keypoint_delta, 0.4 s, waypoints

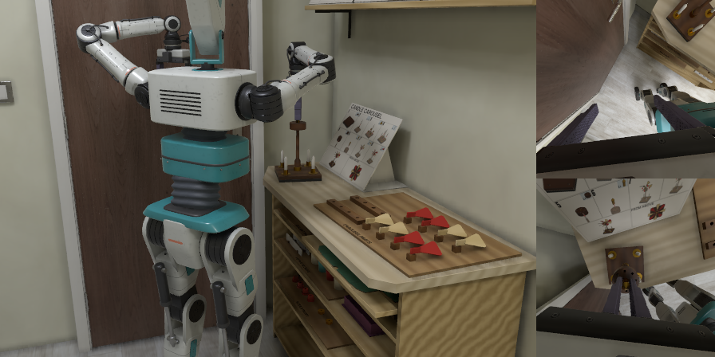R 115 396 2163, 1 100 0, -13 0 -99, 17. L -360 294 2128, 0 100 0, 83 0 -56, 128. Base. Camera 1492, 0 29 96, 100 1 0

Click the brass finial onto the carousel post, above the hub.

R501500500500500515496500485 L500499501 B500500500
